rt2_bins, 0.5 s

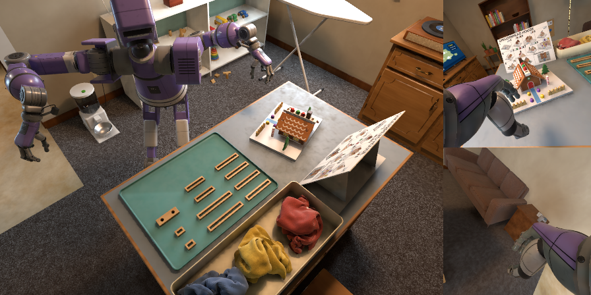R 458 -367 1001, 0 0 -100, 90 -43 0, 34, tips 15 22 125, 24 71 126, 6 71 125, -10 40 66. L -3 516 1003, 23 -9 -97, -51 -86 -4, 60, tips 15 -9 124, 24 -85 126, 7 -85 126, -10 -40 66. Base. Camera 1143 317 1816, -65 1 -76, 1 100 -1

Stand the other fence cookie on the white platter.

0 128 128 128 128 128 128 165 128 128 128 128 128 128 128 128 128 128 128 128 126 128 128 128 128 128 0 128 141 127 128 116 127 127 115 127 128 128 128 128 128 128
